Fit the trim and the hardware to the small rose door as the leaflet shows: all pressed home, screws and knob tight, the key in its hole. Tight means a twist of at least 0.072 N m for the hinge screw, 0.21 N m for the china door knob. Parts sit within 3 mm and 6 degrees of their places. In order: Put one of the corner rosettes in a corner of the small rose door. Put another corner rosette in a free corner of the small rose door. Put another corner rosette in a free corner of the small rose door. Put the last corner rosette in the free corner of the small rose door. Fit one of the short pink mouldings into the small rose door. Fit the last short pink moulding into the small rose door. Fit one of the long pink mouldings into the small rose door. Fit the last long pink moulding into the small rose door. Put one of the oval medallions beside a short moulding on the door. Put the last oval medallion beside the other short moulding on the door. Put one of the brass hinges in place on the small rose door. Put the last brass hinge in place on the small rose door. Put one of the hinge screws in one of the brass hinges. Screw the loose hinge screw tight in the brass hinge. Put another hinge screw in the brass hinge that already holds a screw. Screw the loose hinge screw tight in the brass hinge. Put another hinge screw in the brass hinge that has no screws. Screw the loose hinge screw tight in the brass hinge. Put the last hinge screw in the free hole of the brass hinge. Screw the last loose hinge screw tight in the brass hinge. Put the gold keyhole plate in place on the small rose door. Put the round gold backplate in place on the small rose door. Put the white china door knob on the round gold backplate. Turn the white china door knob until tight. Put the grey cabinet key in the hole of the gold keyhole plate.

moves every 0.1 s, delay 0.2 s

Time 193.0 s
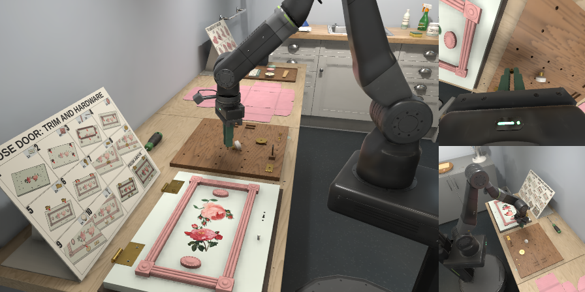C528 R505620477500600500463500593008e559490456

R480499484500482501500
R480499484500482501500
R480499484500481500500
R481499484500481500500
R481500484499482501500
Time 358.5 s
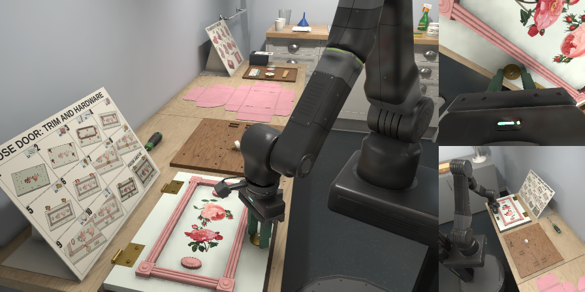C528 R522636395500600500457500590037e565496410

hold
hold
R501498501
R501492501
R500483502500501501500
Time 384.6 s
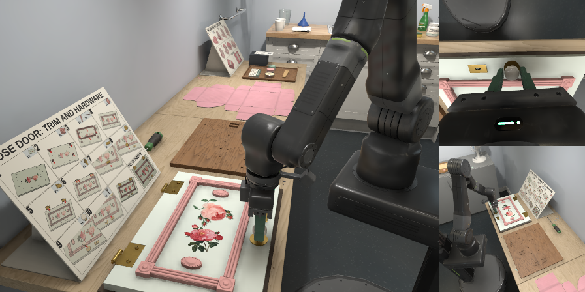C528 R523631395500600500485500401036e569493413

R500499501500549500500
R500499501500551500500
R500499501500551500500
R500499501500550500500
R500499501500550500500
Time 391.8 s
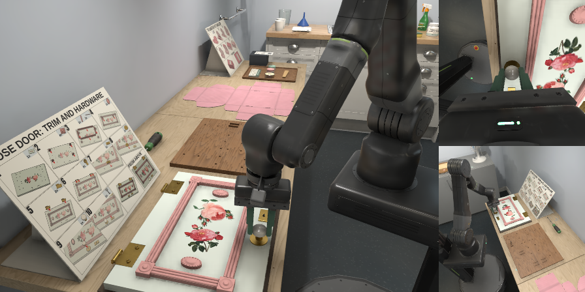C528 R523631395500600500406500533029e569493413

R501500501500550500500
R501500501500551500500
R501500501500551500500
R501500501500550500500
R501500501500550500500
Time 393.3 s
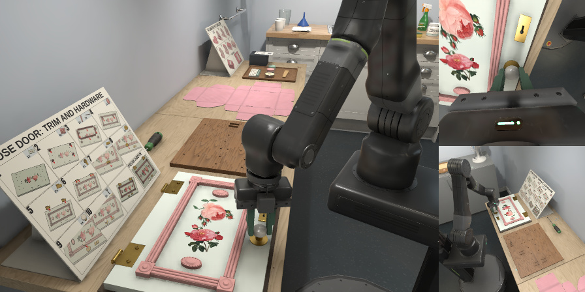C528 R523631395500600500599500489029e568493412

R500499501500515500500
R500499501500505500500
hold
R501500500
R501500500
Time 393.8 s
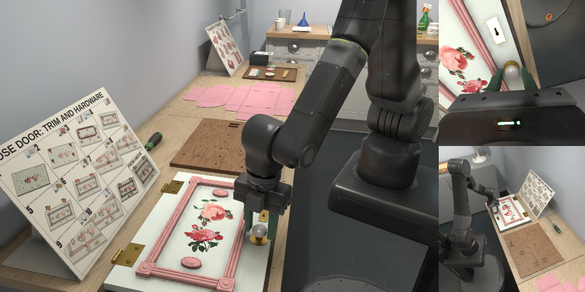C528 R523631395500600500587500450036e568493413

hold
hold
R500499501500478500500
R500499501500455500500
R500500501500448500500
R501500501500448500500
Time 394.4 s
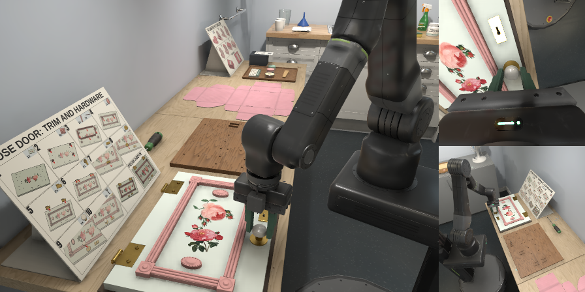C528 R523631395500600501596500472036e568493412

R501500501500448500500
R501499500500448500500
R500499500500448500500
R500499501500448500500
R500500501500448499500
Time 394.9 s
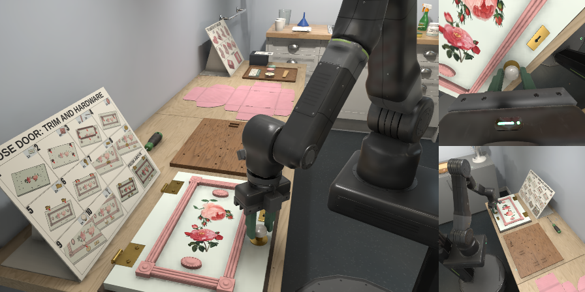C528 R523631395500600501575500566036e569493412

R501500501500448499500
R501500501500448500500
R501499501500448500500
R500499500500448500500
R500499500500448500500
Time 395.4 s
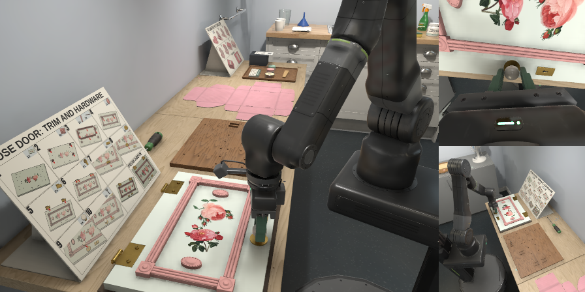C528 R523631395500600500484500599036e569493412

R501500501500448500500
R501500501500448500500
R500500501500448500500
R500499501500448500500
R501499501500448500500
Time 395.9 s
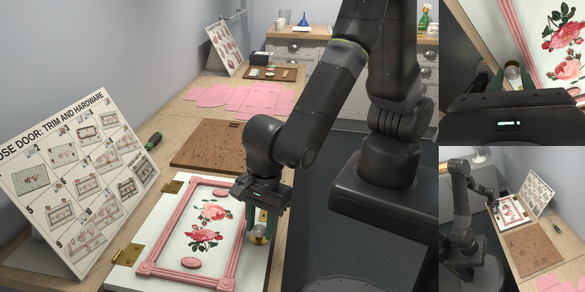C528 R523631395500600500408500540036e568493412

R501499501500448500500
R500500500500448500500
R500500500500448500500
R501500501500448500500
R501499501500448500500
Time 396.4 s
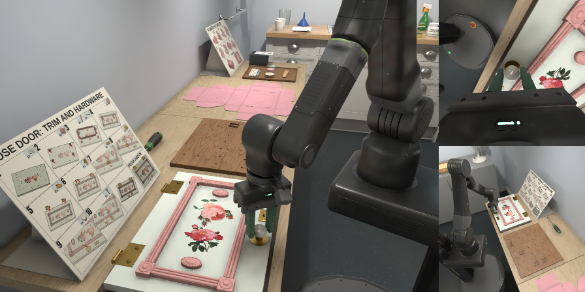C528 R523631395500600500417500444036e568494412

R501499501499448500500
R500499501499448500500
R500500501500448500500
R500500501500452500463
R501499500500468500500
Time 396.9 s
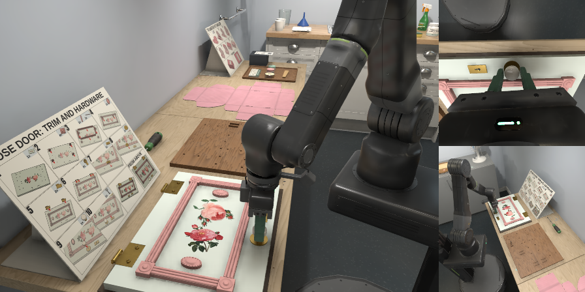C528 R523631395500600500503500400036e568493413

R501499501
R501500501500516500500
R500500501500540500500
R500500501500550500500
R500500501500551500500
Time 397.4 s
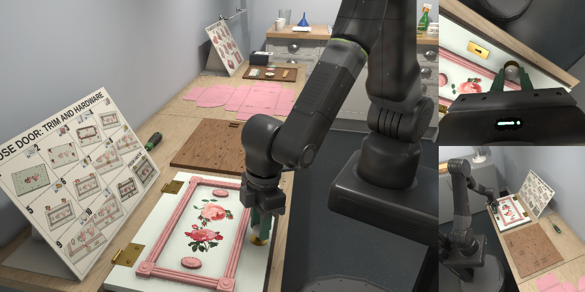C528 R523631395500600500521500402030e568493413

R500500501500551500500
R500500501500551500500
R500500501500551500500
R500500501500551500500
R500500501500550500500
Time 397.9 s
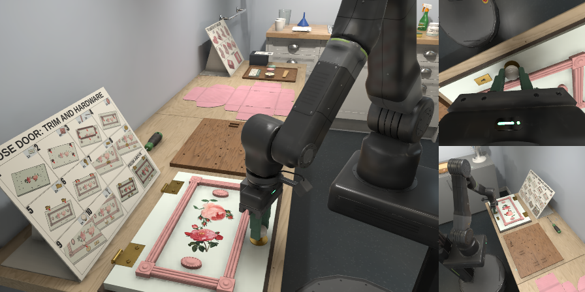C528 R523631395500600500431500428029e568493413

R500500501500550500500
R500500501500551500500
R500500501500551500500
R500500501500551500500
R500500501500551500500
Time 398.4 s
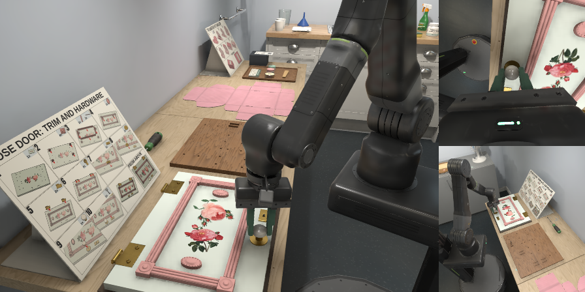C528 R523631395500600499401500517029e568493413

R500500501500551500500
R501500501500551500500
R501500501500551500500
R501500501500548500500
R500500501500532500500
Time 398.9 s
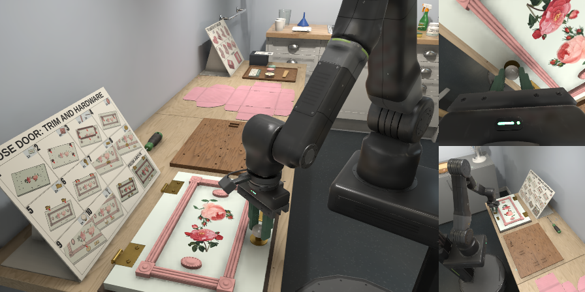C528 R523631395499600500460500591029e569493413

R500500501500514500500
R500500501500505500500
hold
hold
R501500501500508500500
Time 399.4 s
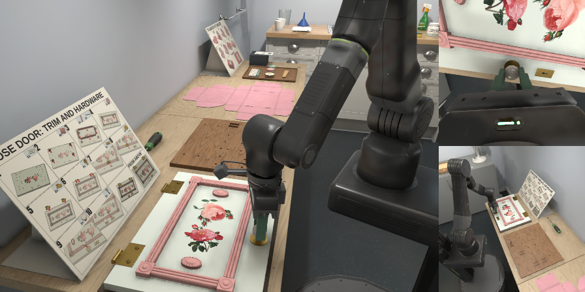C528 R523631395500600500499500600029e569493412

R501500501500516500500
R501500501500518500500
R501500501500518500500
R501500501500519500500
R501500501500519500500
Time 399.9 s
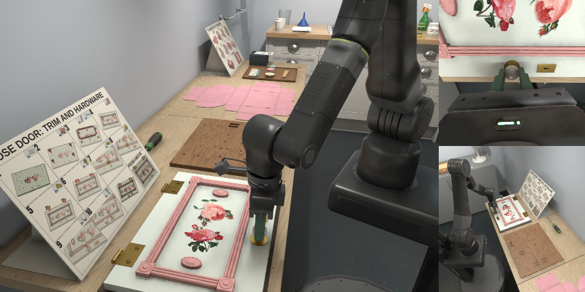C528 R523631395500600500521500598029e569493412

R501500501500519500500
R501500501500519500500
R501500501500519500500
R501500501500518500500
R501500501500511500500
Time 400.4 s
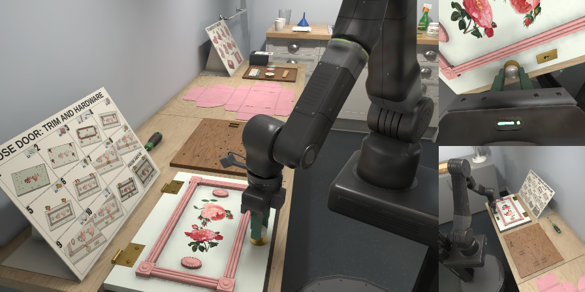C528 R523631395500600500554500584029e569493412

hold
R501500501500502500500
hold
R501500501500502500515
R501500501500502500510
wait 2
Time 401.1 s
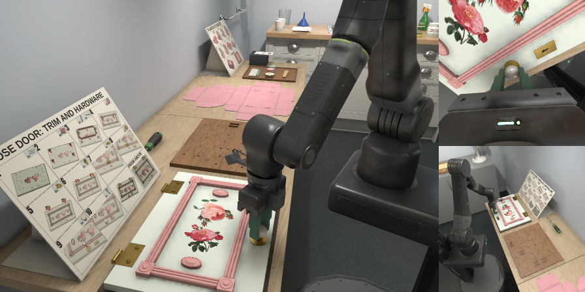C528 R523631395499600500564500577029e569493412

hold
hold
hold
hold
R500491500500502500500
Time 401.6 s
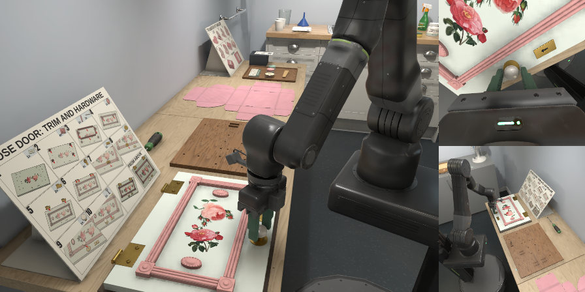C528 R523631395500600500565500576039e569493412

R500481502500504500500
R503472512500508500500
R506468523500512500474
R508476537500514500500
R511488549500515500500
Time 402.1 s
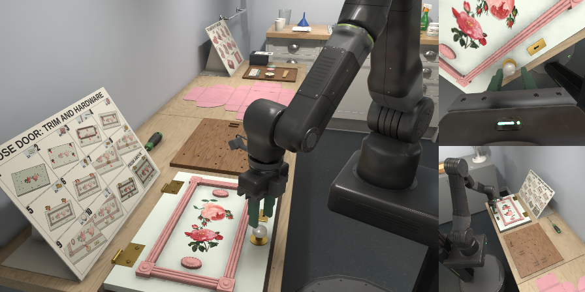C528 R524620400500600500574500567039e576487420

R512496553500515500500
R512499554500515500500
R512500554500515500500
R512500554501516500500
R512500554501516500500
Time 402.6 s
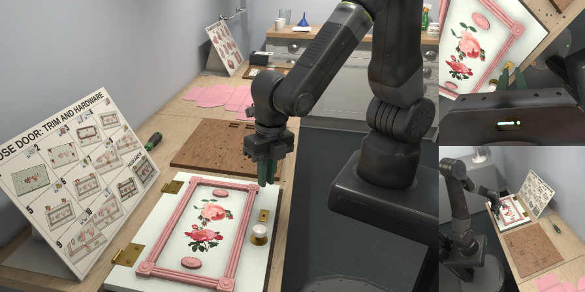C528 R530617428500600499590500543013e581482436

R513500554501515500500
R513500554501515500500
R512500554501515500500
R512500554501515500500
R512500554501516500500
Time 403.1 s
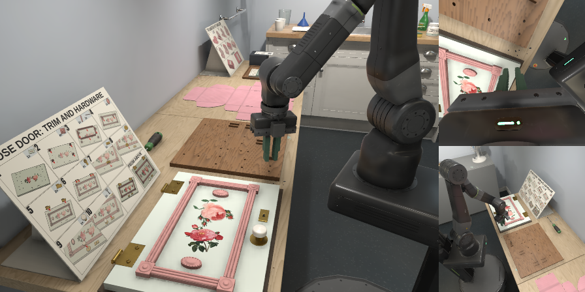C528 R536617458500600500599500515013e584480448

R512502554501516500500
R511505552501515500500
R509510544501514500500
R507513533501513500500
R503511518501510500500
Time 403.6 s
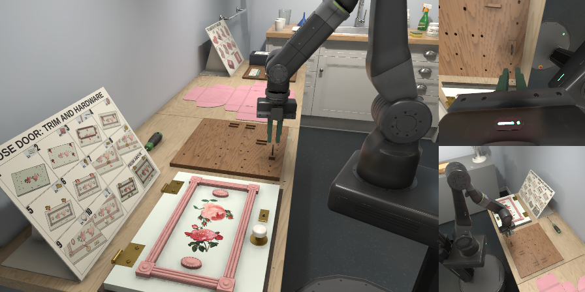C528 R542619486500600500599500485013e581481460

R501508507501505500500
R501504501501502500500
R501501500
hold
hold
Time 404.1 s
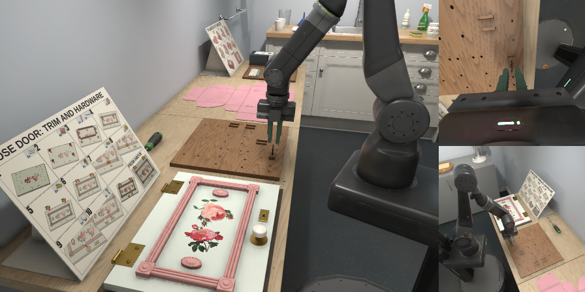C528 R543623491500600500597500476013e577483463

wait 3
R500506500
R500512500
R500514500
R500513500
R500510500
R501507500
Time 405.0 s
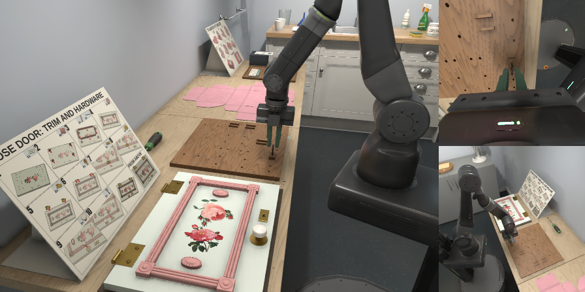C528 R543628491500600501597500476013e570486465

R501503500
R501501500499500500500
hold
R501500500500500500487
hold
